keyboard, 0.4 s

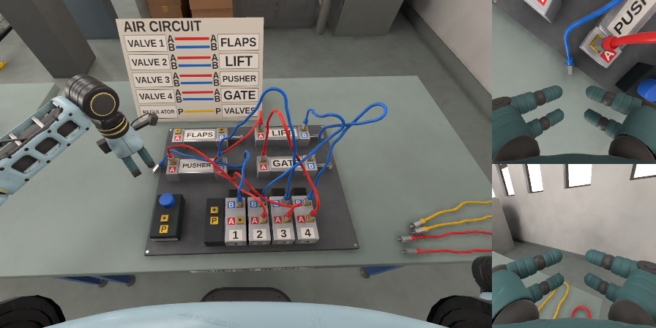R 620 412 156, 87 0 48, 48 0 -87, 26, tips 18 -21 109, 19 21 109, -19 21 109, -19 -21 109. L -278 514 333, 3 100 -2, 62 -3 -78, 27, tips 19 21 109, 19 -21 109, -19 -21 109, -19 22 109. Base. Head 0 57. Camera 1410, 0 84 54, 100 0 0

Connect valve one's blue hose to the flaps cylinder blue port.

R> x1 L> f15 w4
